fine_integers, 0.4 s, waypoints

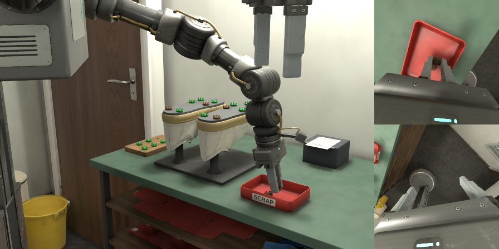R 437 -408 440, 0 0 -100, 0 -100 0, 110. L 617 50 45, 18 -7 -98, -62 -78 -6, 21. Camera 245 -949 508, 12 96 -26, 99 -13 -2
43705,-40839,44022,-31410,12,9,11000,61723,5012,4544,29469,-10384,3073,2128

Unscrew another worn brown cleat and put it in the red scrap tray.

43697,-40817,44034,-31411,11,7,11000,61731,5022,4200,29489,-10393,3153,3628
